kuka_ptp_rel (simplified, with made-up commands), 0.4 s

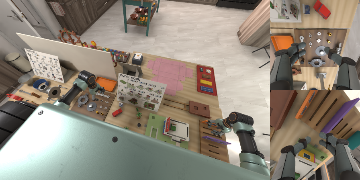R joints 0 37 80 35 -83 133, 394 -490 130, -4 -3 -100, -76 -65 5, 21, tips 0 -20 145, 12 19 147, -12 19 146. L joints -10 39 108 38 -94 9, 369 395 203, 0 0 -100, -100 4 0, 50, tips 0 34 145, 12 -33 147, -12 -33 147. Torso joints 941. Base. Camera 117 20 888, 49 15 -86, 30 -96 0

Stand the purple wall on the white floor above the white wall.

R: PTP_REL {A1 1.33, A2 7.24, A3 -15.93, A4 10.69, A5 8.46, A6 14.52}
R: GRIP(21.7)
L: PTP_REL {A1 0.08, A2 -0.04, A3 -0.13, A4 0.00, A5 0.00, A6 -0.09}
L: GRIP(50.8)
